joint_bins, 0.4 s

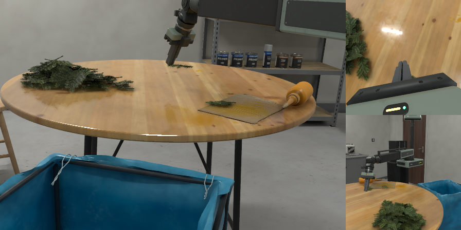R joints 70 376 6 -63 -12, 416 -944 844, 24 -39 -89, -86 -52 0, 1. Torso joints 572. Camera 617 606 1104, -14 -95 -30, -99 13 5

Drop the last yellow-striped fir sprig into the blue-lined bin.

120 104 123 123 137 0 127
